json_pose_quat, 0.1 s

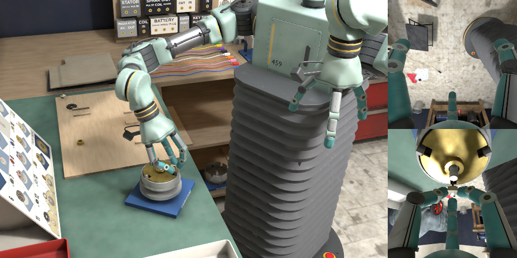R 518 -60 899, -18 42 -89, -97 5 22, 14, tips 0 -16 147, 15 9 147, -10 6 145. L 401 273 1133, 0 0 -100, 0 -100 0, 142, tips 0 82 147, 71 -41 147, -71 -41 147. Base. Camera 1159 589 1601, -62 -57 -54, -68 73 2
{"right": {"position": [0.518, -0.060, 0.899], "rotation": [0.078, -0.652, 0.720, 0.224], "gripper": 0.014, "thumb": [0.000, -0.016, 0.147], "index": [0.015, 0.009, 0.147], "middle": [-0.010, 0.006, 0.145]}, "left": {"position": [0.401, 0.273, 1.133], "rotation": [0.000, 1.000, 0.000, -0.001], "gripper": 0.142, "thumb": [0.000, 0.082, 0.147], "index": [0.071, -0.041, 0.147], "middle": [-0.071, -0.041, 0.147]}, "base": [0.000, 0.000, 0.000]}

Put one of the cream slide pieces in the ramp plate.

{"right": {"position": [0.518, -0.060, 0.897], "gripper": 0.000, "thumb": [0.000, -0.013, 0.145], "index": [0.011, 0.005, 0.145]}, "left": {"rotation": [0.000, 1.000, 0.000, 0.000]}}
